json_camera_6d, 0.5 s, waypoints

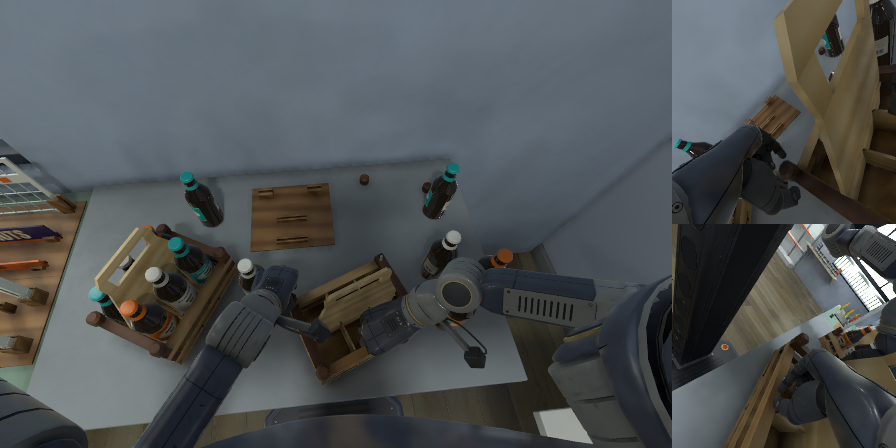R 86 235 658, -5 42 91, -89 39 -23, 0, tips 15 37 124, 16 58 126, 6 44 74, -9 40 67, -21 39 59. L -94 154 675, 0 49 87, -16 86 -49, 28, tips 15 -17 124, 15 -76 125, 6 -43 74, -10 -40 66, -22 -39 59. Base. Head -6 60. Camera 774, 0 -50 -87
{"right": {"position": [0.086, 0.235, 0.658], "rotation": [0.451, 0.821, -0.350, -0.891, 0.390, -0.233], "gripper": 0.000, "thumb": [0.015, 0.037, 0.124], "index": [0.016, 0.058, 0.126], "middle": [0.006, 0.044, 0.074], "ring": [-0.009, 0.040, 0.067], "little": [-0.021, 0.039, 0.059]}, "left": {"position": [-0.094, 0.154, 0.675], "rotation": [0.987, 0.136, -0.081, -0.158, 0.859, -0.487], "gripper": 0.028, "thumb": [0.015, -0.017, 0.124], "index": [0.015, -0.076, 0.125], "middle": [0.006, -0.043, 0.074], "ring": [-0.010, -0.040, 0.066], "little": [-0.022, -0.039, 0.059]}, "base": [0.000, 0.000, 0.000], "head": [-0.100, 1.050]}

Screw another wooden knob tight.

{"right": {"position": [0.089, 0.238, 0.666], "rotation": [0.453, 0.819, -0.352, -0.890, 0.394, -0.227], "gripper": 0.005, "thumb": [0.016, 0.033, 0.125], "index": [0.015, 0.062, 0.127], "middle": [0.006, 0.044, 0.074], "ring": [-0.009, 0.040, 0.067], "little": [-0.021, 0.039, 0.059]}, "left": {"position": [-0.094, 0.154, 0.675], "rotation": [0.987, 0.137, -0.081, -0.159, 0.858, -0.488], "gripper": 0.017, "thumb": [0.015, -0.024, 0.124], "index": [0.015, -0.068, 0.125], "middle": [0.006, -0.044, 0.073], "ring": [-0.010, -0.040, 0.066], "little": [-0.022, -0.039, 0.059]}, "base": [0.000, 0.000, 0.000], "head": [-0.102, 1.049]}
